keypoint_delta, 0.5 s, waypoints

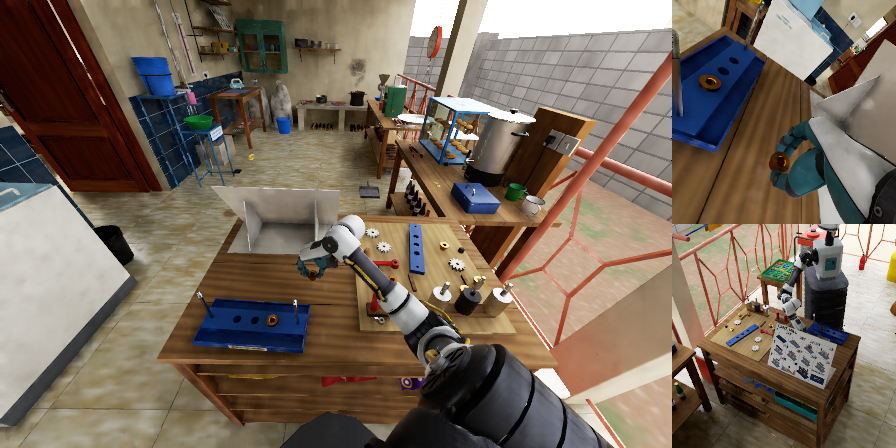R -57 577 473, 0 100 0, -97 0 25, 26, tips 15 25 124, 23 66 125, 7 66 125, -10 41 57, -22 41 52. Base. Head -40 36. Camera 1432, 2 62 79, 100 -3 0

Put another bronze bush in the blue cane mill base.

R504444486479500494519500507t501514497i499493498m499493498r500502499l500501499 B500500500
